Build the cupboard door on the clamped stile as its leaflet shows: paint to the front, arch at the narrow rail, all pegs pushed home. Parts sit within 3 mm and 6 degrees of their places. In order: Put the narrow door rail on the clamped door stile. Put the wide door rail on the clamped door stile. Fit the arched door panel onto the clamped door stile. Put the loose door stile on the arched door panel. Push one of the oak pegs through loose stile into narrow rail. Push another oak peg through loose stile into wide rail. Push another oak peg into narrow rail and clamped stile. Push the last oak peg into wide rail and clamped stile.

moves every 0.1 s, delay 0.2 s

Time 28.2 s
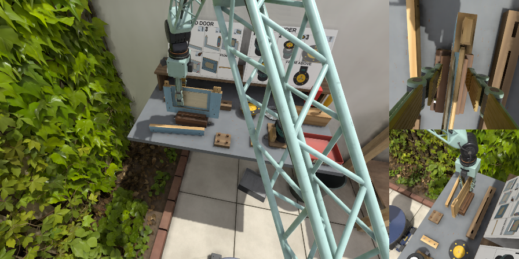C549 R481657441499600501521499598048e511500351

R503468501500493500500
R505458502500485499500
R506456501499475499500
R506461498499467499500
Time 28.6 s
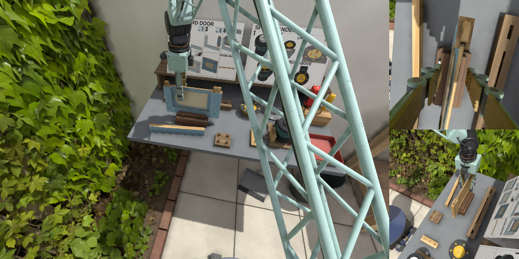C549 R482648441499600502514498599048e512497348

R506468494499463499500
R506474489499463499500
R505486483499463499500
R504497478499464499500
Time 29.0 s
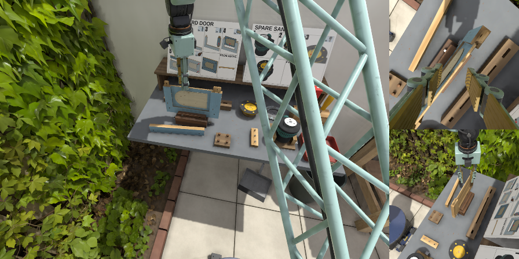C549 R485632440500600502466498594048e515489342

R503505476499463499500
R502509477499462499500
R502513480499462499500
R502516481499462499500
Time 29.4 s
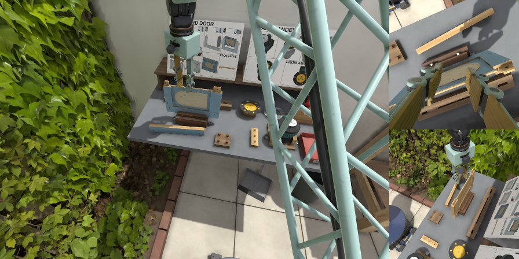C549 R486631431500600502421499562048e517482335

R502518483499462500500
R502518485499462500500
R503519486499462499500
R502521486499462499500
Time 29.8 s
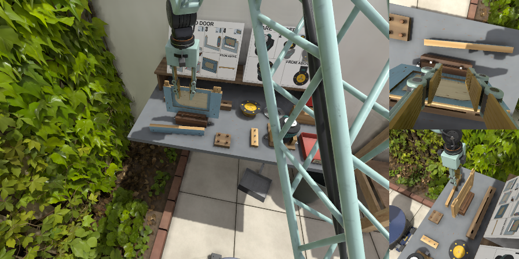C549 R487638423500600501400499509048e516480333

R503522488499462500500
R504523489500462500500
R505525490500461500500
R505525490500462500500
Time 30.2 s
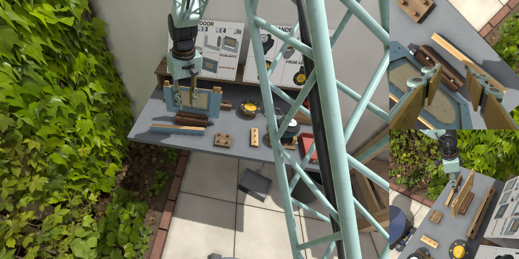C549 R488647417500600501412500453048e516482334

R505527492500462500500
R505529493500463500500
R504533495500466499500
R504535496500470499500
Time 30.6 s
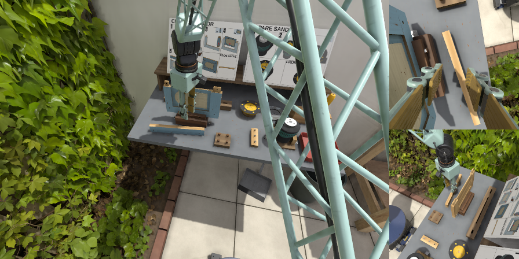C549 R490658413499600501452500413048e515485338

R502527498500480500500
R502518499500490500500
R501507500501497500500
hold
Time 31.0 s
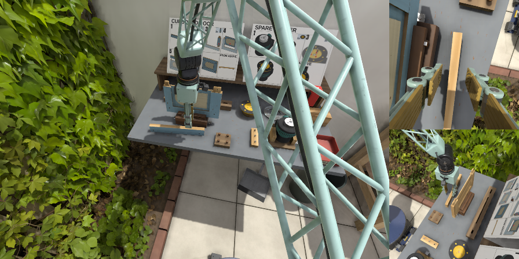C549 R491671412500600500487500401048e513492344

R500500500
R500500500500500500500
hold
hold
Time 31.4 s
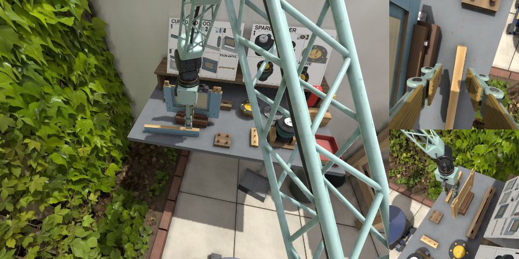C549 R491673412500600501489501401048e513493345

R495501499
R490502498
R483504496500501500500
R480505495
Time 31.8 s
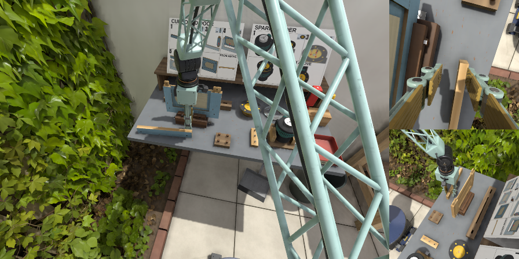C549 R490673411500600501489501401048e513493345

R483504496
R489502497
hold
R499500500
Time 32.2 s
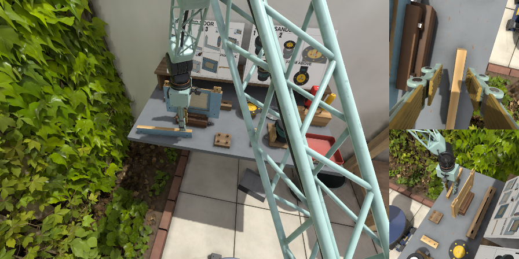C549 R483674410501600501488501401048e508495345

hold
hold
R496504500
R491510499
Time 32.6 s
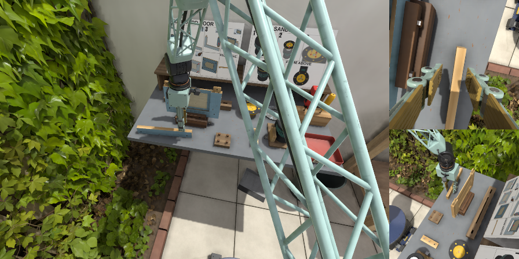C549 R482674410500600501488501401048e507495345

R484518498
R480523496
R485526498500501500500
R494524500
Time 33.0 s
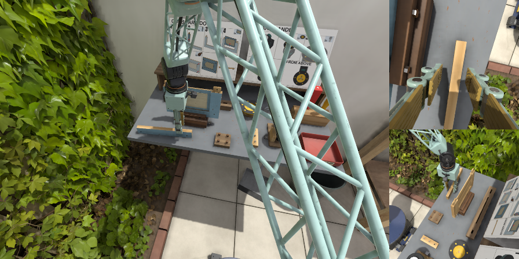C549 R478680409500600500488500401048e504498346

R500518501500500501500
R501511500
R501505500
hold
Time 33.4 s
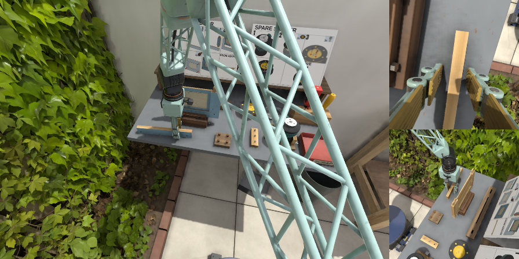C549 R475689409500600500488500401048e500505351

hold
R500500500500500500460
R500500500500500500460
R500500500500500500460
hold
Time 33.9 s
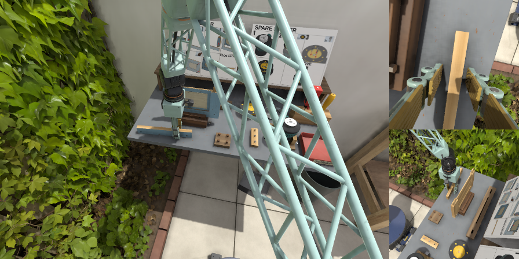C549 R475690409500600500487500401048e500506351

R500500500500500500462
hold
hold
hold
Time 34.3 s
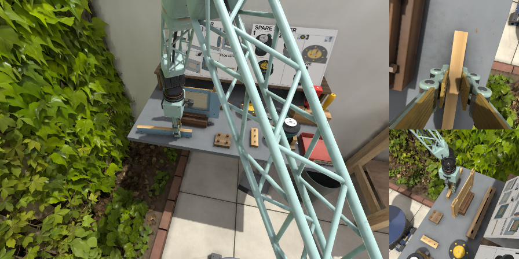C549 R475690409500600500487500401020e500505351

R500498500
R501492500
R503482501
R511469504
R518457508
